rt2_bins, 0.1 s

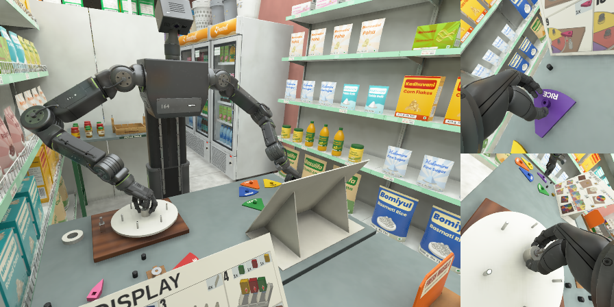R 314 -209 62, 1 0 -100, 37 93 0, 24, tips 13 20 104, 20 57 105, 6 57 105, -9 36 47, -18 35 43. L 400 442 37, -1 0 -100, -50 -86 0, 27, tips 12 -19 104, 20 -59 105, 5 -59 105, -8 -34 55, -18 -33 50. Base. Camera 1103 -332 540, -81 49 -32, 51 86 3

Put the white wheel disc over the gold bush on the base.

0 128 128 139 128 128 123 173 128 127 128 128 130 128 128 130 128 128 128 128 128 128 128 128 128 125 128 128 128 192 128 127 128 128 129 128 128 130 128 128 128 128 128 128 128 128 128 128
